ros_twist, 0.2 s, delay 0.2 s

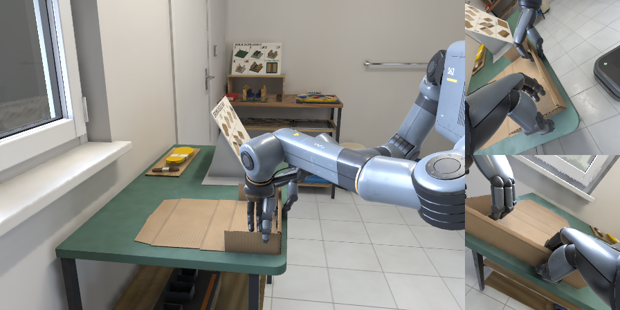R 535 -57 24, 9 20 -98, 100 1 9, 3, tips 17 36 122, 24 55 124, 6 56 124, -14 57 120. L 563 126 53, -3 23 -97, -12 97 23, 55, tips 17 -12 124, 27 -86 125, 6 -82 125, -16 -82 121. Base. Camera 515 919 489, 15 -94 -29, -99 -16 -1

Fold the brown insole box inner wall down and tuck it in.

right_twist: {linear: {x: -0.001, y: -0.002, z: 0.000}, angular: {x: 0.00, y: 0.09, z: 0.00}}
right_gripper: {position: 0.000}
right_thumb: {thumb_x: 0.000, thumb_y: 0.000, thumb_z: 0.000}
right_index: {index_x: 0.000, index_y: 0.000, index_z: 0.000}
right_middle: {middle_x: 0.000, middle_y: 0.000, middle_z: 0.000}
right_ring: {ring_x: 0.000, ring_y: 0.000, ring_z: 0.000}
left_twist: {linear: {x: -0.022, y: -0.023, z: 0.067}, angular: {x: -0.22, y: -0.01, z: 0.66}}
left_gripper: {position: 0.043}
left_thumb: {thumb_x: 0.000, thumb_y: -0.005, thumb_z: 0.000}
left_index: {index_x: -0.001, index_y: 0.016, index_z: 0.000}
left_middle: {middle_x: 0.000, middle_y: 0.015, middle_z: 0.000}
left_ring: {ring_x: 0.001, ring_y: 0.013, ring_z: 0.000}
cmd_vel: {linear: {x: 0.000, y: 0.000}, angular: {z: 0.00}}
